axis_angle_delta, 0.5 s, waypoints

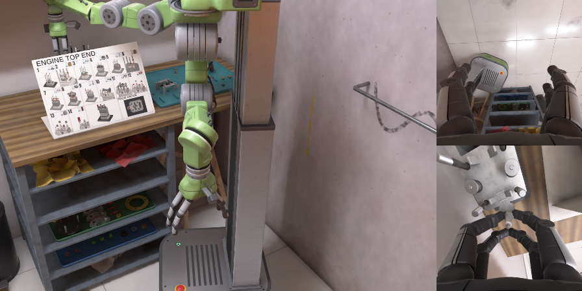R 605 -529 988, -1 0 -100, -14 99 0, 10, tips 16 -14 146, 18 11 147, -18 3 145, -18 -6 145. L 96 468 924, 0 0 -100, 93 37 0, 126, tips 18 74 147, 18 -74 147, -18 -74 147, -18 74 147. Base. Camera 159 1439 1782, -10 -84 -54, -99 10 2

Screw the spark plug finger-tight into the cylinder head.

right position: 0.0 -0.1 0.1; rotation: 0.03 -0.02 -1.00 7.6; gripper: 0.0; thumb: 0.3 2.7 -1.5; index: -0.2 -4.2 -2.9; middle: 0.0 -3.6 -2.8; ring: 0.0 3.7 -2.7
left position: 0.0 0.0 0.0
base: 0.0 0.0 0.0
